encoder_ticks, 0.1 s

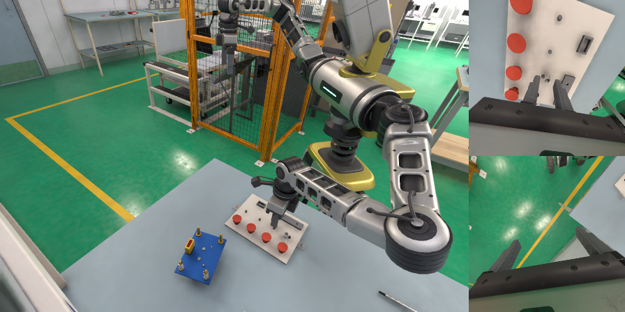R joints -19 126 36 105 -55 92 -148, 377 -317 359, 0 0 -100, 0 100 0, 110. L joints 71 59 -98 130 -113 79 29, 304 202 46, 0 0 -100, -71 -70 0, 27. Torso joints 474. Base. Camera 565 616 647, -20 -76 -61, -98 21 6
1829,3477,2457,3238,1426,3098,369,110,2856,2720,939,3529,761,2942,2376,27,474,0,0,2048

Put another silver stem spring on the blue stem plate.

1829,3477,2457,3238,1426,3098,369,110,2842,2716,931,3519,744,2930,2375,27,474,0,0,2048
